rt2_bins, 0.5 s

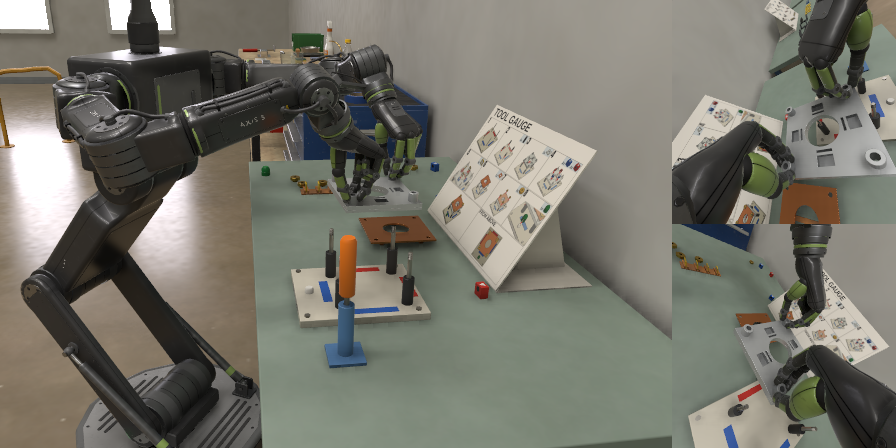R 555 -146 176, -1 1 -100, 43 90 0, 7, tips 15 36 124, 24 58 125, 5 58 125, -10 43 56, -22 42 51. L 584 17 177, 0 0 -100, -86 51 0, 8, tips 15 -34 124, 23 -55 126, 6 -58 126, -10 -43 56, -22 -42 51. Base. Camera 879 -1080 517, -33 87 -37, 93 36 2

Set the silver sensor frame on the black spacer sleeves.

0 146 57 127 128 129 112 255 128 128 128 128 128 128 128 128 128 128 128 128 128 128 128 154 54 129 128 128 112 255 128 128 128 128 128 128 128 128 128 128 128 128 128 128 128 128 128 128
